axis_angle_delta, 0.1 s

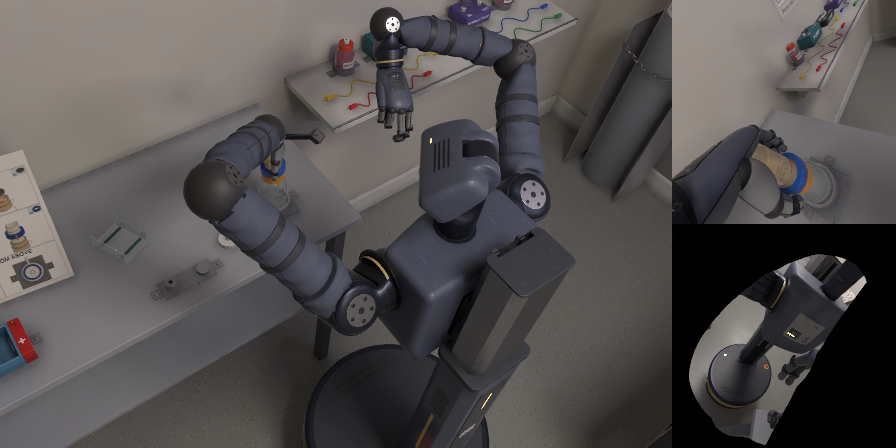R 371 -129 1063, 0 0 -100, -94 34 0, 44, tips 15 18 125, 23 76 125, 6 76 125, -10 40 66, -21 39 60. L 501 107 957, 0 0 -100, -85 53 0, 64, tips 15 -7 124, 21 -86 125, 4 -86 126, -13 -86 122, -27 -89 109. Base. Camera -382 665 2063, 47 -41 -78, -58 -81 8

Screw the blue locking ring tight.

right position: 0.0 -0.1 0.0; rotation: 0.76 -0.66 0.02 0.1; gripper: 4.4; thumb: 0.0 0.1 -0.1; index: 0.0 0.0 0.0; middle: 0.0 0.0 0.0; ring: 0.0 0.0 0.0; little: 0.0 0.0 -0.1
left position: 0.1 -0.1 0.1; rotation: 0.00 0.00 1.00 17.5; gripper: 6.4; thumb: 0.0 0.0 0.0; index: 0.0 0.0 0.0; middle: 0.0 0.0 0.0; ring: 0.0 0.0 0.0; little: 0.0 -0.1 0.0
base: 0.0 0.0 0.0
